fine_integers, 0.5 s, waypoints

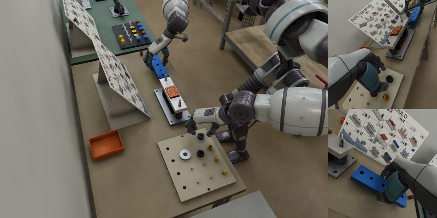R 606 -78 53, 1 0 -100, 99 17 1, 50, tips 22 23 153, 33 93 155, 9 93 154. L 499 409 75, 1 0 -100, -89 46 -1, 41, tips 21 -27 153, 34 -89 155, 9 -89 154. Base. Camera 756 941 885, -12 -64 -76, -98 18 0
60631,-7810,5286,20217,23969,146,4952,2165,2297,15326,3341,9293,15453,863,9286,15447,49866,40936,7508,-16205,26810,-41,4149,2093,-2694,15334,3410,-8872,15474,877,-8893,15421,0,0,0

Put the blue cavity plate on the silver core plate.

60348,-6096,17198,20215,23972,125,3508,2460,5907,14310,3171,7354,15052,791,7356,14851,49842,40960,7484,-16204,26808,-43,4098,2065,-2651,15324,3413,-8863,15476,874,-8917,15428,3,8,3
